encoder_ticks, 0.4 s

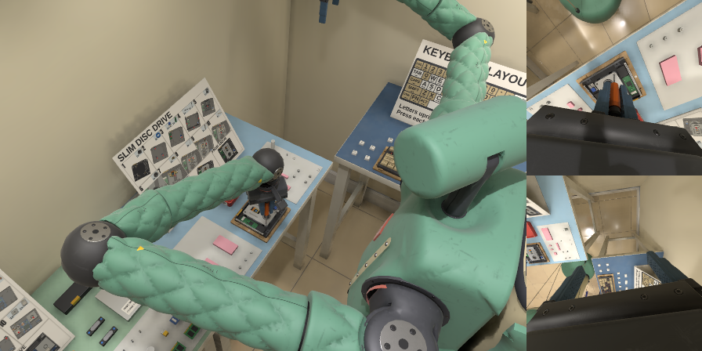R joints -27 88 54 104 95 -116 14, 543 -718 1225, 0 0 -100, 0 -100 0, 110. L joints 98 13 -109 123 -94 71 60, 483 -136 899, 0 0 -100, 77 64 0, 15. Torso joints 666. Camera 174 535 1978, 27 -57 -78, -90 -44 0
1743,3047,2662,3236,3127,723,2208,110,3161,2190,802,3451,980,2854,2733,15,666

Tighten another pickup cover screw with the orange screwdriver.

1744,3049,2663,3235,3128,721,2208,110,3169,2187,795,3452,984,2846,2411,9,663
